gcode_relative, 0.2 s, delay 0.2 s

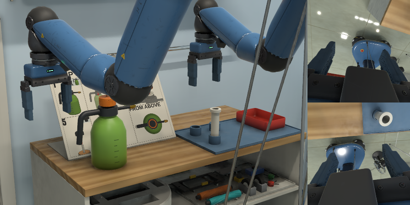R 562 -282 251, 0 0 -100, 0 -100 0, 94. L 552 275 251, 0 0 -100, 0 -100 0, 94. Base. Camera -554 806 594, 76 -60 -26, -62 -78 -1

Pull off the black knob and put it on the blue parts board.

M100 (base) 25.8 -25.3 0.0
